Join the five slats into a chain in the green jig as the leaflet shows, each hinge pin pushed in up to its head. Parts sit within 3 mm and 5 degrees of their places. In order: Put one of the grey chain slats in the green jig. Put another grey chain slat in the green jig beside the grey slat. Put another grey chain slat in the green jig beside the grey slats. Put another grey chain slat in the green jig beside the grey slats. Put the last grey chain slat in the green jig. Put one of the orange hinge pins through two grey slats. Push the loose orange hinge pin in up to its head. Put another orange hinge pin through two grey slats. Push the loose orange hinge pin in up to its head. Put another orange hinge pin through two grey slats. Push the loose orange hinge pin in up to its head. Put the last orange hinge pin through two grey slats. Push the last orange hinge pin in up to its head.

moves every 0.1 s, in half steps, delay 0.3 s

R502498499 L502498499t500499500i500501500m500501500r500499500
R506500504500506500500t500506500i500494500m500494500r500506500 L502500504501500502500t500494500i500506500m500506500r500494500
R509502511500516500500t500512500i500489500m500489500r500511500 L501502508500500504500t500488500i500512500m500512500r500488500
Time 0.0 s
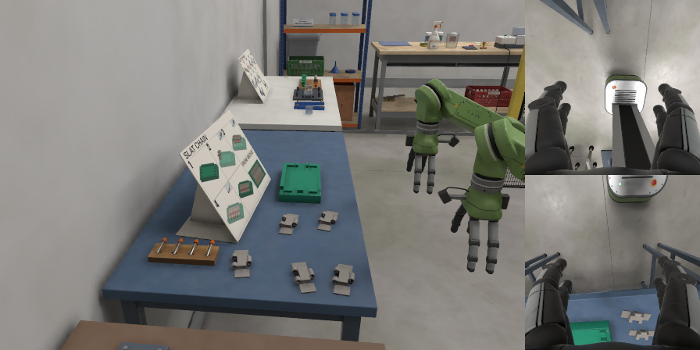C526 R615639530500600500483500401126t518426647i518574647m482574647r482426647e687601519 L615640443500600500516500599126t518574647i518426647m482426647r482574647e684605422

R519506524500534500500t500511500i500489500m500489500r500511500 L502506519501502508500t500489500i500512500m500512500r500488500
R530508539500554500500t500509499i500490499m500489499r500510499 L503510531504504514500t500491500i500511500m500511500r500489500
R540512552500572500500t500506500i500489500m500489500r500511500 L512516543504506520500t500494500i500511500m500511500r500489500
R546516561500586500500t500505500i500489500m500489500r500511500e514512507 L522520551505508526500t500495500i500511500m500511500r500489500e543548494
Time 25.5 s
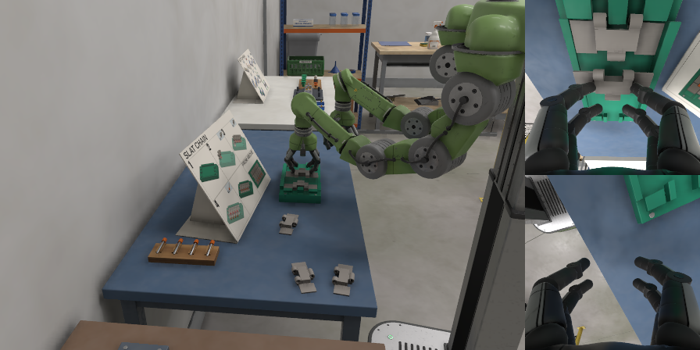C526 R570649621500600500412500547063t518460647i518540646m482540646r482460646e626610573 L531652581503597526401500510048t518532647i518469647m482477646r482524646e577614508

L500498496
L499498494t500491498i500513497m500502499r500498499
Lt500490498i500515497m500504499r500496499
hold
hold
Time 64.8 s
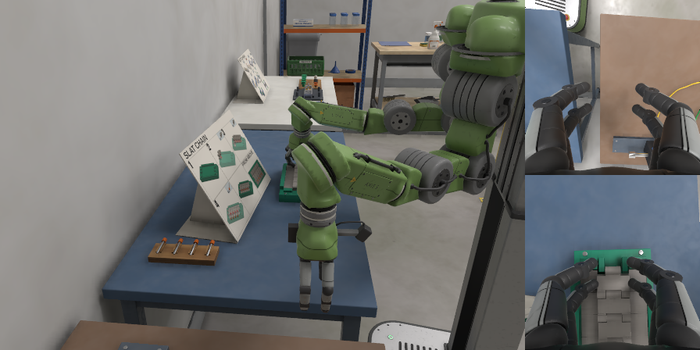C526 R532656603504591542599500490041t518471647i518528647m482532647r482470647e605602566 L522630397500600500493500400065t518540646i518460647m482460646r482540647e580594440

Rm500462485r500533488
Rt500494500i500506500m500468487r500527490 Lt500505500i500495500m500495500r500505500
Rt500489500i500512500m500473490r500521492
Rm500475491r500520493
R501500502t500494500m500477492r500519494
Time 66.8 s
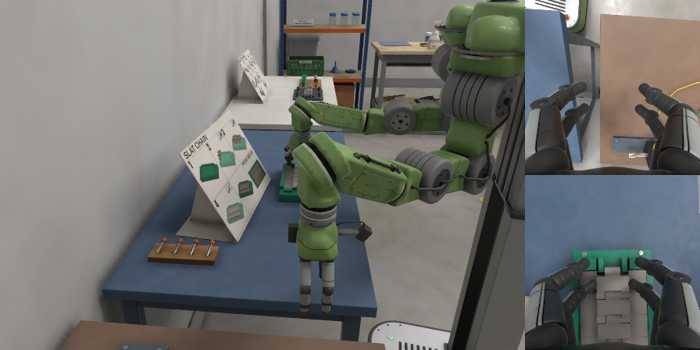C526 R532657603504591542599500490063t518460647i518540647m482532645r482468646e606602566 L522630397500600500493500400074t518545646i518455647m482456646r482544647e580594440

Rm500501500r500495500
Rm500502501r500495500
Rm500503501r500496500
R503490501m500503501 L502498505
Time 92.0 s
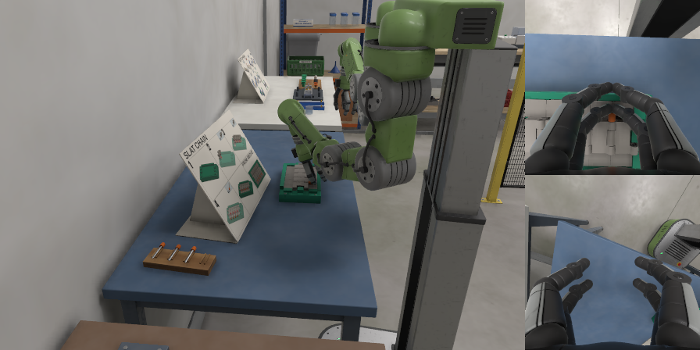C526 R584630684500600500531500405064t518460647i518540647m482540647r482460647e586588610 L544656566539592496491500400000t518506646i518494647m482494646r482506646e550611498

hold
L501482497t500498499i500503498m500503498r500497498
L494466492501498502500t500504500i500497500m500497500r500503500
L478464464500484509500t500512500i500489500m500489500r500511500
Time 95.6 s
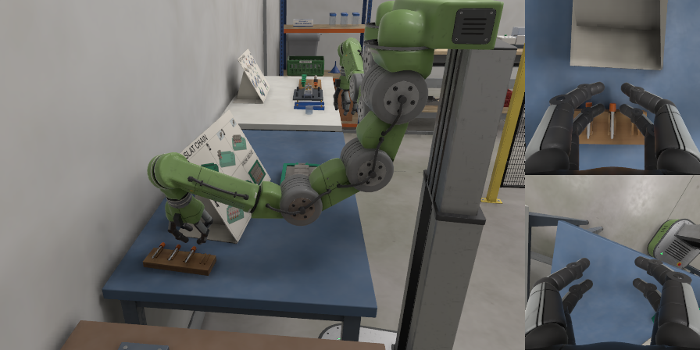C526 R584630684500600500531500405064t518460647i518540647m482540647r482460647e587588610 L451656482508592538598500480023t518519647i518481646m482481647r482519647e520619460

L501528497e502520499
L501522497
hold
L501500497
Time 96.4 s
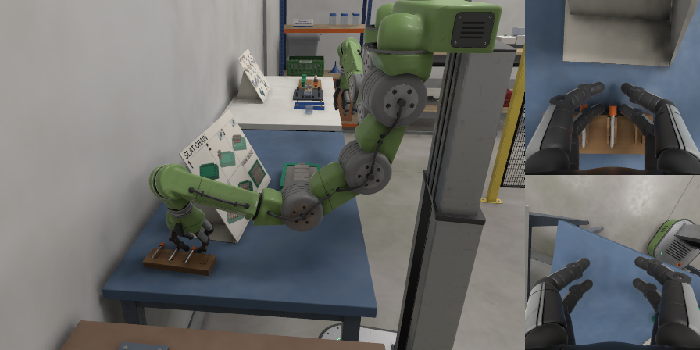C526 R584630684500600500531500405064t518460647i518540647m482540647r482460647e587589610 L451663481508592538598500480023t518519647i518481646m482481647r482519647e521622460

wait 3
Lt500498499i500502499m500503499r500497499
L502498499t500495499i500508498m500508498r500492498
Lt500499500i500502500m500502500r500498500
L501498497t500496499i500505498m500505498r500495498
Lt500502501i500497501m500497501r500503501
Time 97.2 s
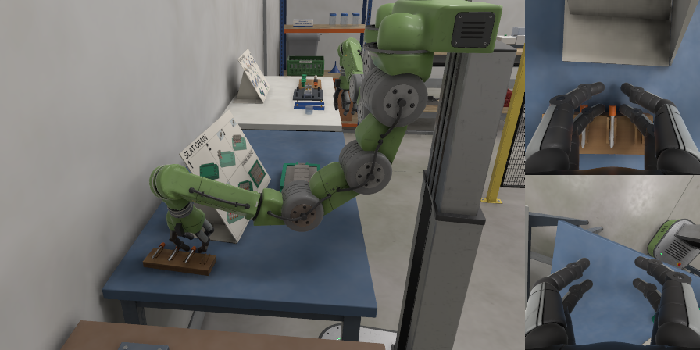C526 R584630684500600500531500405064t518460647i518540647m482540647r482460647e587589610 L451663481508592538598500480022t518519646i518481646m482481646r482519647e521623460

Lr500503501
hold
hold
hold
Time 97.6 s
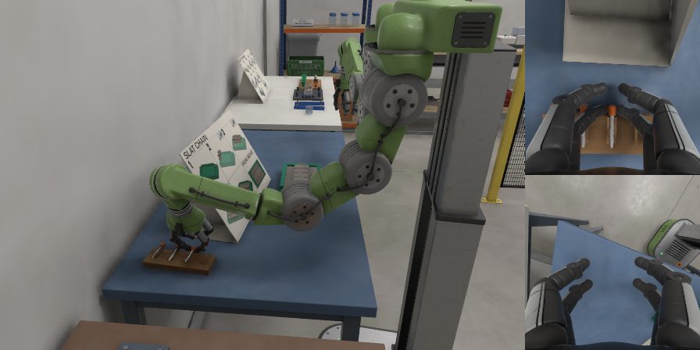C526 R584630684500600500531500405064t518460647i518540647m482540647r482460647e587589610 L451663481508592538598500480016t518516646i518485645m482485645r482515646e521622460

hold
Lt500495500i500504500m500504500r500495500
hold
Lt500494500i500504500m500505500r500495500
Lt500494500i500504500m500505500r500495500
Lt500495500i500504500m500505500r500495500
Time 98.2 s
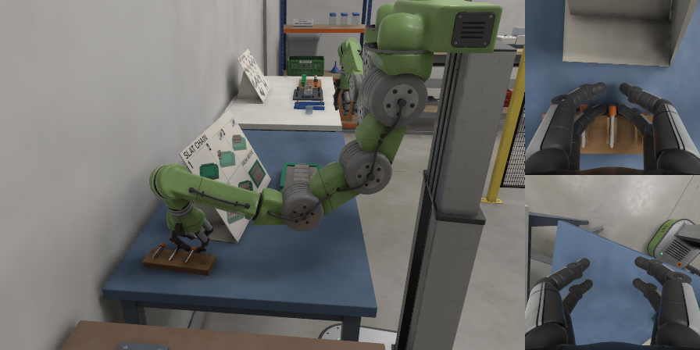C526 R584630684500600500531500405064t518460647i518540647m482540647r482460647e587589610 L451663481508592538598500480016t518515647i518484646m482484646r482515647e521622460

Lt500494500i500504501m500499500r500499500
Lt500495500i500504500m500499499r500500499
Li500505500
Li500506500
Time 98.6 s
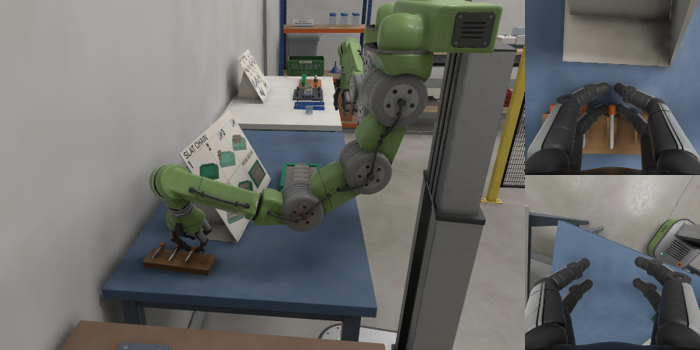C526 R584630684500600500531500405064t518460647i518540647m482540647r482460647e587589610 L451663481508592538598500480004t518508647i518489646m482487647r482512648e521622460

Lt500497498i500505498m500506498r500493498
Lt500496498i500505497m500507498
Lr500492498
L504496498
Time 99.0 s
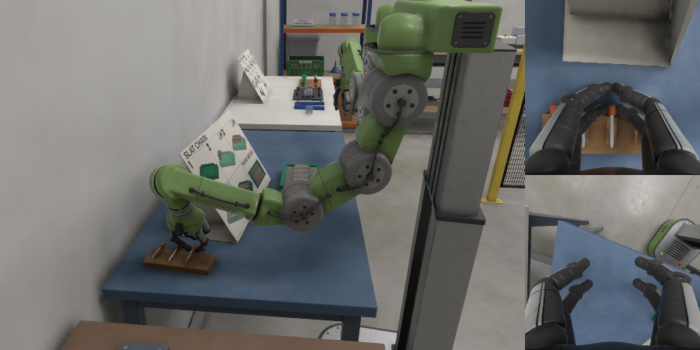C526 R584630684500600500531500405064t518460647i518540647m482540647r482460647e587589610 L451663481508592538598500480000t518505647i518492648m482486646r482513647e521622460

L504494498i500505498
L501490497
L501486497
L501484497
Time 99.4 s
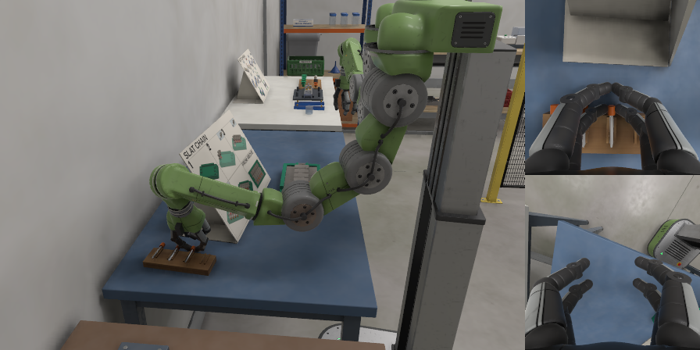C526 R584630684500600500531500405064t518460647i518540647m482540647r482460647e587589610 L451662481508592538598500480000t518504647i518492646m482487646r482511647e521622460

L502482499
L501480497
L501482497
L503488497i500504498
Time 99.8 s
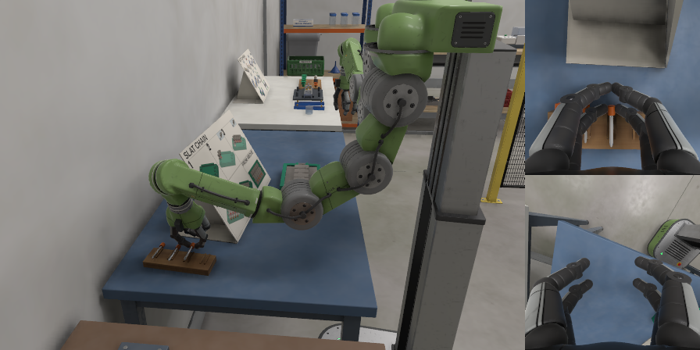C526 R584630684500600500531500405064t518460647i518540647m482540647r482460647e587589610 L451659481508592538598500480000t518504647i518492646m482487646r482511647e520621460

hold
L501496497
hold
hold
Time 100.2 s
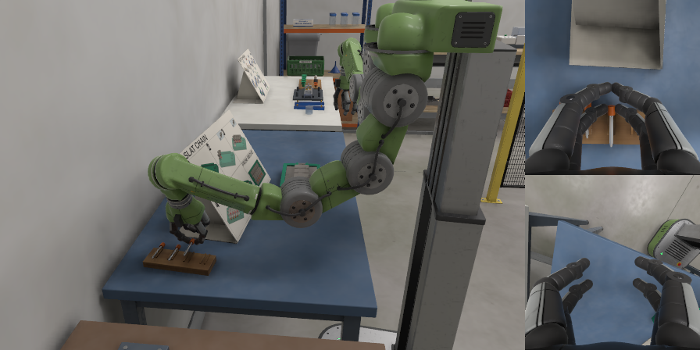C526 R584630684500600500531500405064t518460647i518540647m482540647r482460647e587589610 L451657481508592538598500480000t518504647i518492646m482487646r482511647e520620460

hold
L504482498t500498498
L508466494496500502500
L536460482480498504500
L568462470462494508500
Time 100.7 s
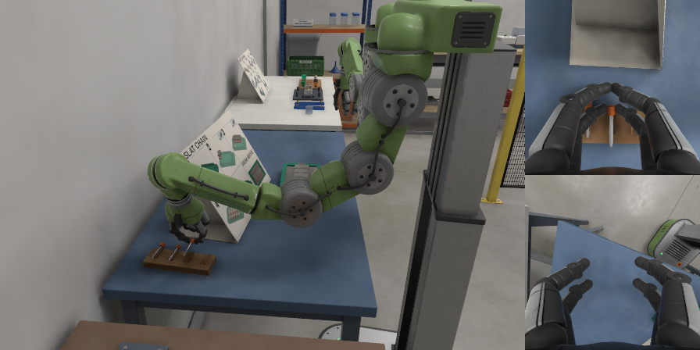C526 R584630684500600500531500405064t518460647i518540647m482540647r482460647e587589610 L451656481508592538598500480000t518504647i518492646m482487646r482511647e520620460

L596470469450496511500
L614480476447500512500
L620488500453512512500
L617494528462526508500
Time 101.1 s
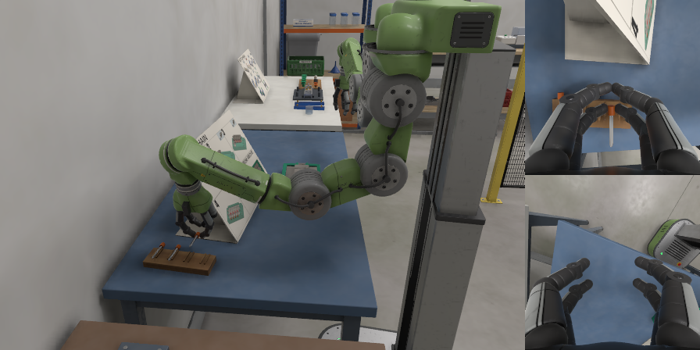C526 R583630684500600500531500405064t518460647i518540647m482540647r482460647e587589610 L458649477504597524598501482000t518505646i518492646m482487646r482511647e528615462

L605500557478536505500
L594504577494544501500
L586508587505548496500
L580508594510548493500
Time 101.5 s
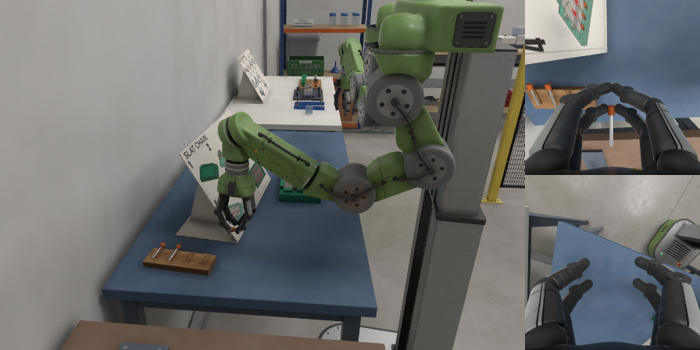C526 R584630684499600500531500405064t518460647i518540647m482540647r482460647e587589610 L483645477494599491596504473000t518505646i518492646m482487646r482511647e555614465

L577506597513546490500
L576506600515544485500
L574504601516542482500
Re501502502 L574504599516540482500e490488511
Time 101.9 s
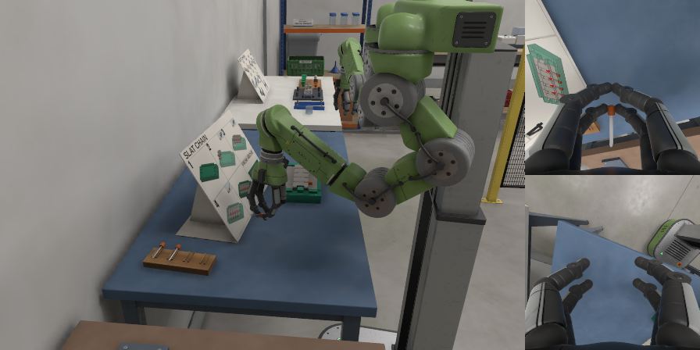C526 R584630684500600500531500405064t518460647i518540647m482540647r482460647e586589610 L501646496490599494582504442000t518505646i518492646m482487646r482511647e566615462

L575504598514540483500
L578504599514538481500
L578502599511538480500
L576502600508540479500
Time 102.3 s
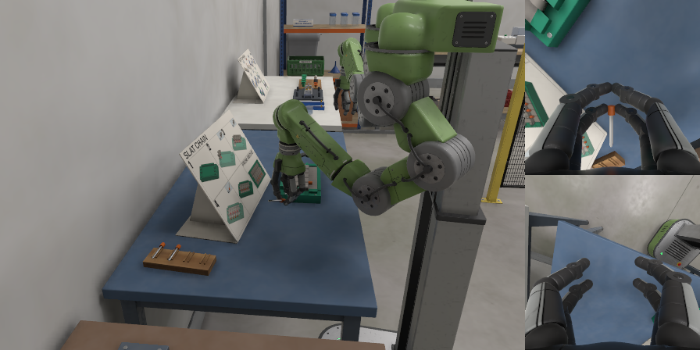C526 R584630684500600500531500405064t518460647i518540647m482540647r482460647e586589610 L517647518501600505560503420000t518505646i518492646m482487646r482511647e566614463

L575502602508540479500
L573502603506540480500
L573500603504540483500
L573502601502540484500
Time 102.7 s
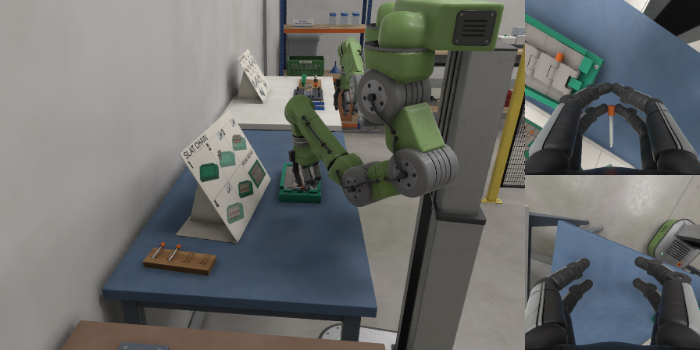C526 R584630684500600500531500405064t518460647i518540647m482540647r482460647e586589610 L534648540517598508535502406000t518505646i518492646m482487646r482511647e560614473

L564514592503538486500
L553528577502534488500i500503498
L533534547502520495500
L514534518i500503499
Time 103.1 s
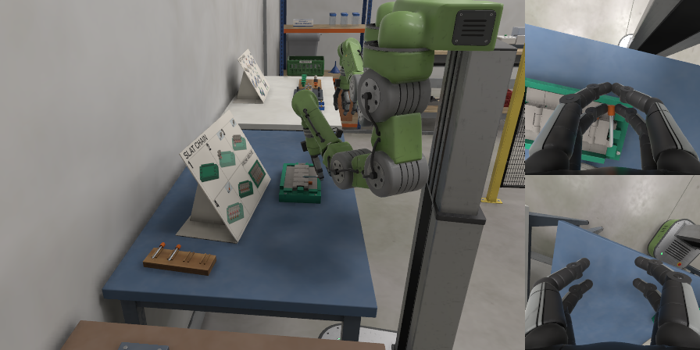C526 R584630684500600500531500405064t518460647i518540647m482540647r482460647e586589610 L550649562531595501506499400000t518505646i518492646m482487646r482511647e556612492

L504524500504500498500
hold
hold
hold
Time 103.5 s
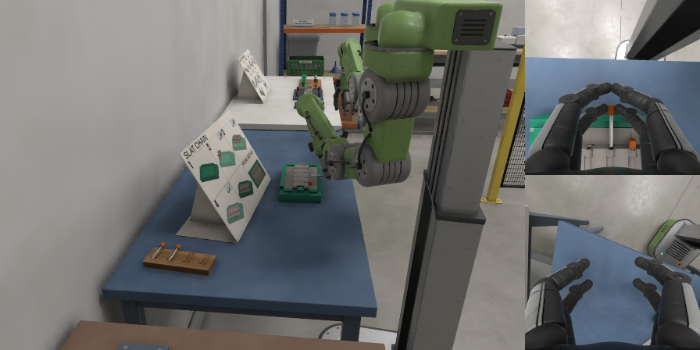C526 R584630684500600500531500405064t518460647i518540647m482540647r482460647e586589610 L558656574535593495490499401000t518505646i518492646m482487646r482511647e555614503

hold
hold
hold
hold
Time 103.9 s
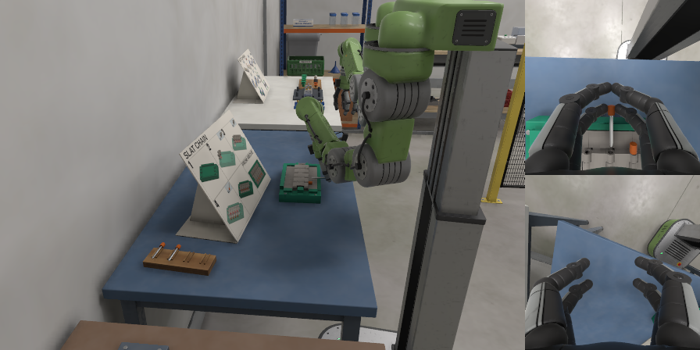C526 R584630684500600500531500405064t518460647i518540647m482540647r482460647e586589610 L558657573536593496490500400000t518505646i518492646m482487646r482511647e555616503

L496500495501504497500
L492500497499506494500
L491498500
L493498499
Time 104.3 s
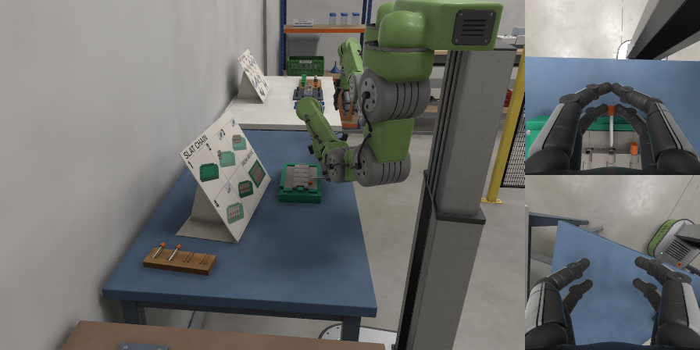C526 R584630684500600500531500405064t518460647i518540647m482540647r482460647e586589610 L558657574536593497490500400000t518505646i518492646m482487646r482511647e555616503

L493498499
L492498497
L490498498
L490500498
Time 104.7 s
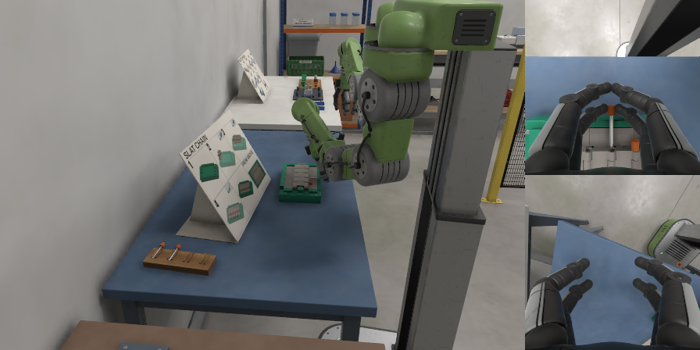C526 R584630684500600500531500405064t518460647i518540647m482540647r482460647e586589610 L556657574539592495488500401000t518505646i518492646m482487646r482511647e554615504

L489500500
L491498500
L493498499
L495498498
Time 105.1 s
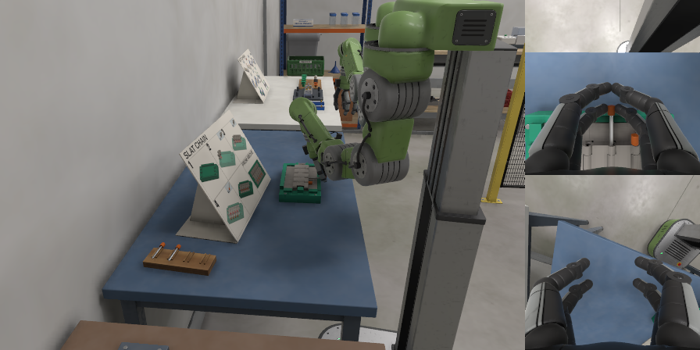C526 R584630684500600500531500405064t518460647i518540647m482540647r482460647e586589610 L554657574539592495488500401000t518505646i518492646m482487646r482511647e553614504

hold
hold
hold
Lt500499500i500503499r500495498
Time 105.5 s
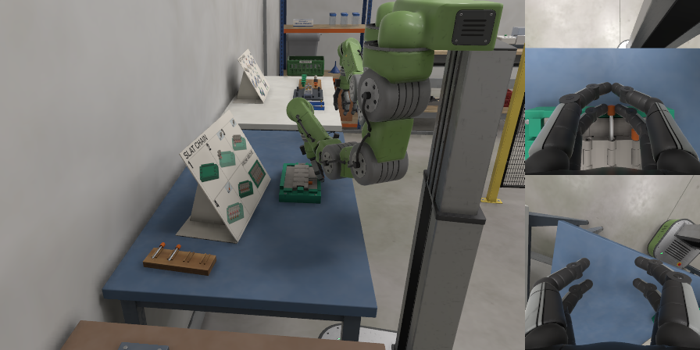C526 R584630684500600500531500405064t518460647i518540647m482540647r482460647e586589610 L552658574539592495488500401000t518505646i518492646m482487646r482511647e552614505

Lt500505500i500498500m500502499r500499499
Lt500511501i500493501m500499500r500504500
Lt500511500i500491500m500497500r500505499
Lr500505499
Lt500503500r500503500
L510500498i500499500
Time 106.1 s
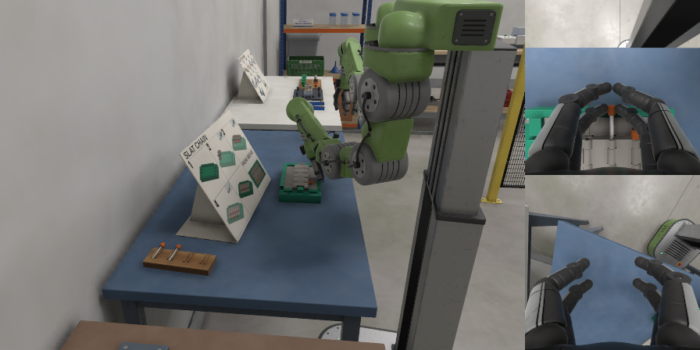C526 R584630684500600500531500405064t518460647i518540647m482540647r482460647e586589610 L551657574539592495488500401000t518507646i518491646m482486646r482512647e552614505

L525502498500496500500t500500501
L527502497t500499500
L515500495
hold
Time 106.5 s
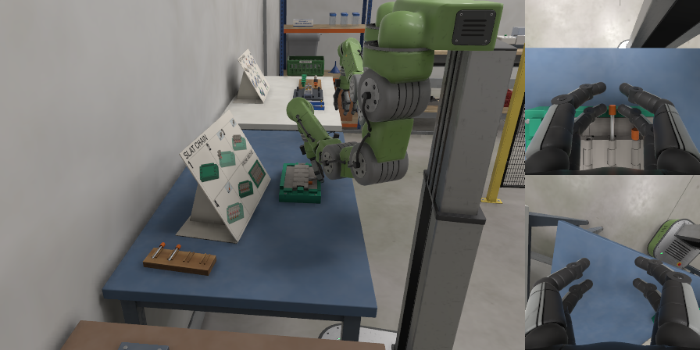C526 R584630684500600500531500405064t518460647i518540647m482540647r482460647e586589610 L552658574539592495488500401018t518517646i518483646m482484647r482517646e552614505

hold
hold
hold
L499498498500498500500t500498500i500502500m500503500r500497500
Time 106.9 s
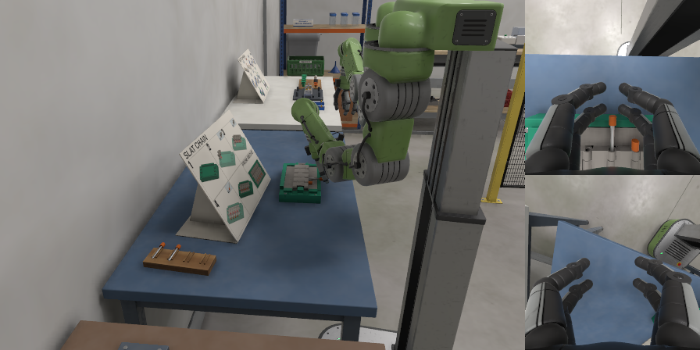C526 R584630684499600500531500405064t518460647i518540647m482540647r482460647e586589610 L556658574539592496489500401017t518516646i518483646m482484647r482517647e554615504

Lt500496500i500504500m500505500r500495500
L497498499t500496500r500495500
L495498498t500496500i500504500m500505500r500495500
L495498498t500496500i500504500m500505500r500495500
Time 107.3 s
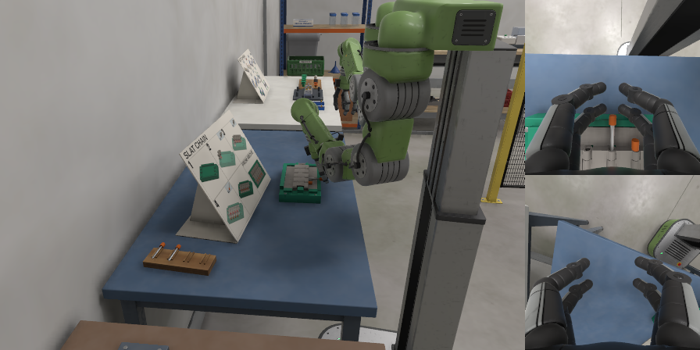C526 R584630684500600500531500405064t518460647i518540647m482540647r482460647e586589610 L555658574539592496490500401016t518516646i518483646m482484647r482516647e554615504

L493498499t500496500i500504500m500505500r500495500
L490498498t500496500i500504500m500505500r500495500
L490496498t500496500i500504500m500505500r500495500
L493492499t500496501i500504501
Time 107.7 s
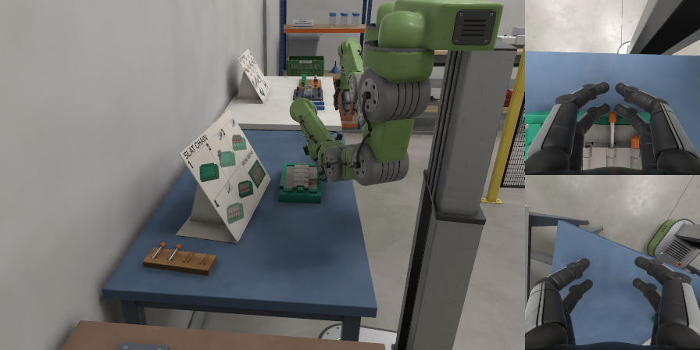C526 R584630684500600500531500405064t518460647i518540647m482540647r482460647e586589610 L554658574539592496490500400007t518510646i518488646m482490647r482510647e553615504

L495490498t500497500i500504500
L492492497t500497498i500505498m500507497r500493497
L488496497t500497498m500506497
L482498499t500496498i500506497m500507497r500493497
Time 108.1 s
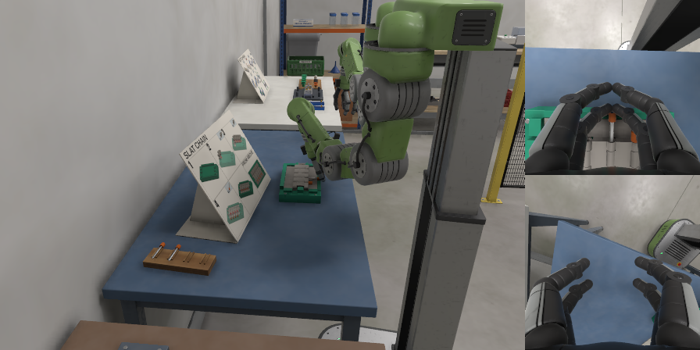C526 R584630684500600500531500405064t518460647i518540647m482540647r482460647e586589610 L552657574539592496490500400000t518506647i518492647m482493648r482507648e552614505

L478498501m500507497r500492497
L478500501i500506498
L480500500
L484498498
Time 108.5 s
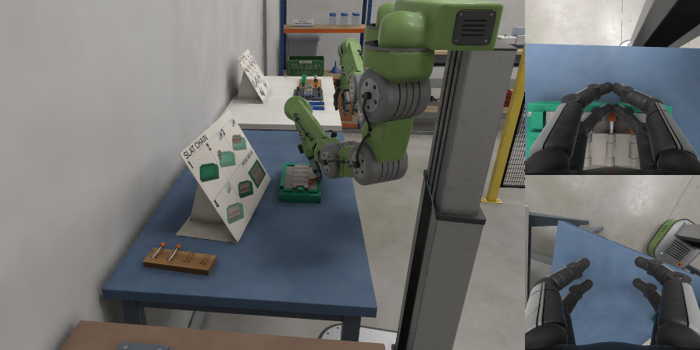C526 R584630684500600500531500405064t518460647i518540647m482540647r482460647e586589610 L549656574539592496490500400000t518506647i518493647m482494647r482506647e551613505

L492498497r500493497
L501498497
L505498498i500505498m500506497r500494497
L505498498
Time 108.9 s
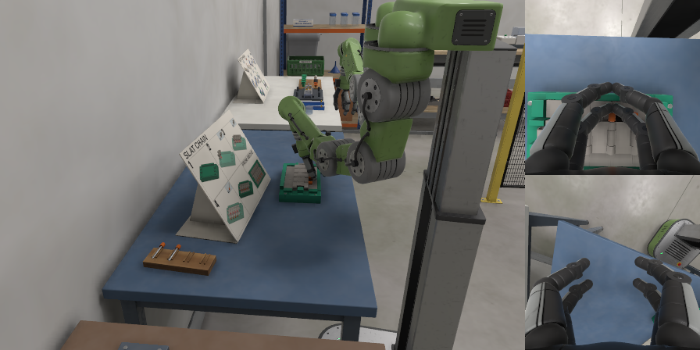C526 R584630684500600500531500405064t518460647i518540647m482540647r482460647e586589610 L545656575539592496490500400000t518505647i518493647m482494647r482506647e549612507

hold
L503500497
hold
L503496497t500497498i500504498m500505497r500495497
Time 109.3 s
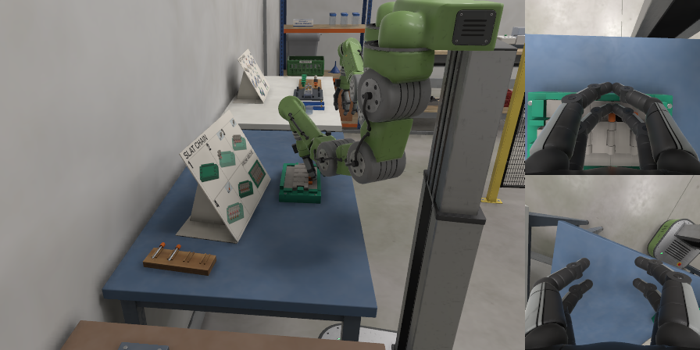C526 R584630684500600500531500405064t518460647i518540647m482540647r482460647e586589610 L545656575539592496490500400000t518505647i518493647m482494647r482506647e549612507

L501482497t500501499i500500498m500500498r500500498
L496470491501498502500t500509500i500492500m500491500r500509500
L480464465502488504500t500514500i500487500m500485500r500515500
L462464434503476507500i500488501
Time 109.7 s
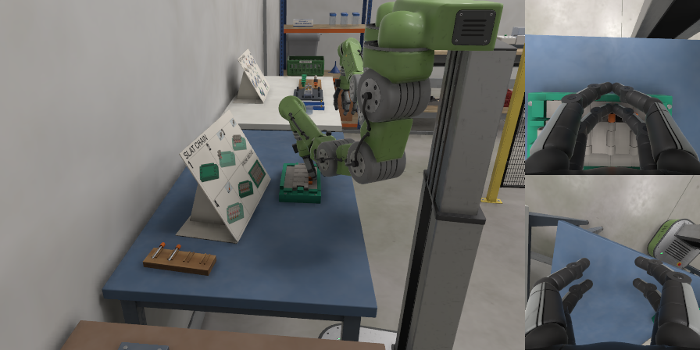C526 R584630684500600500531500405064t518460647i518540647m482540647r482460647e586589610 L545656575539592496490500400000t518506646i518493647m482494647r482506647e549612506

L449476409502470510500t500507500m500492500r500508500
L442490397501468513500
L438496394499470518500i500499500
L437498396496472521500
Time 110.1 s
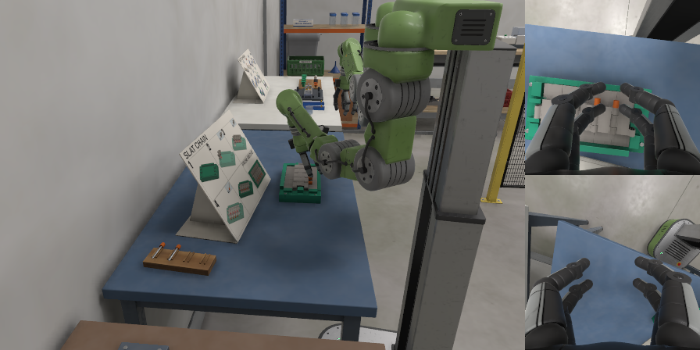C526 R584630684499600499531500405064t518460647i518540647m482540647r482460647e586589610 L539648566535594503503502400022t518519646i518481647m482481646r482519647e549610499

L439498396494472522500m500501500r500499500
L439498396491474524500t500499500i500501500
L440496393489474524500
L442496392486474523500
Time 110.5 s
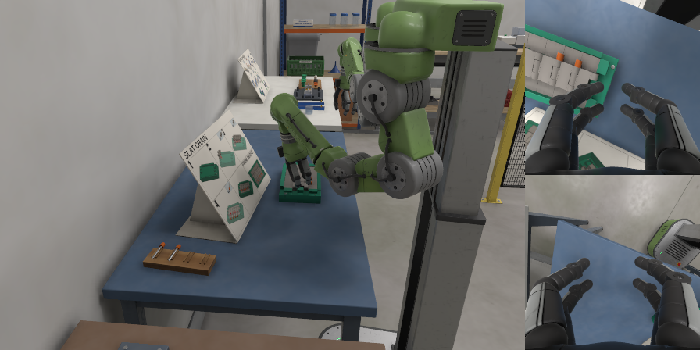C526 R584630684499600500531500405064t518460647i518540647m482540647r482460647e586589610 L527648546523597510522504403025t518520646i518480647m482479646r482521647e554612480

L442494392486472523500
L443492394484470524500
L440492393482468523500
L441490395482468519500
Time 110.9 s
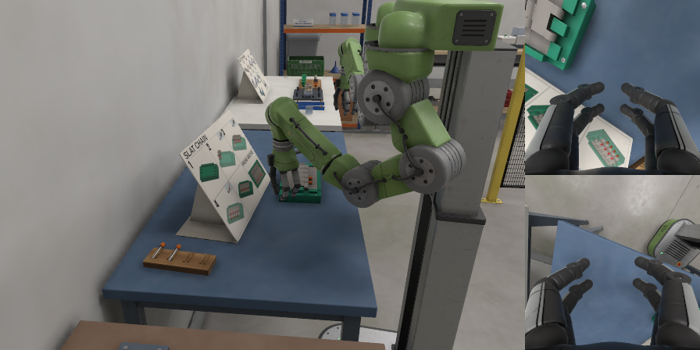C526 R584630684499600500531500405064t518460647i518540647m482540647r482460647e586589610 L513647523504600506541504409023t518519646i518481647m482480646r482520647e561613468

Re500502500 L437488396483466516500e506486493
L434488398484464513500e490490502
L426490401488464507500e468496512
Re500502500 L418492407493462503500e447492514
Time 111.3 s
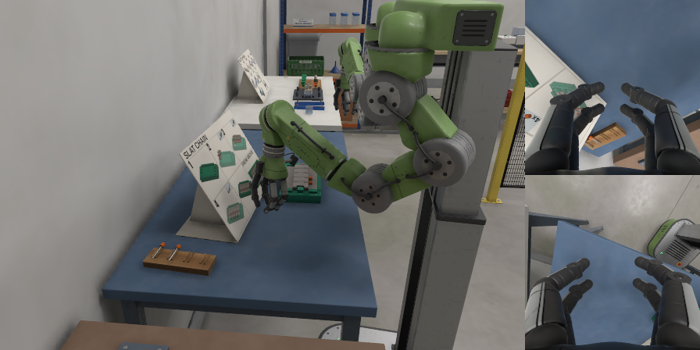C526 R584630684499600500531500405064t518460647i518540647m482540647r482460647e587589610 L498644498488599493563503422023t518519646i518481647m482480646r482520646e565613463

L405492422504462494500
L394496437520464485500
L388504464537466480500
L384510489548470479500
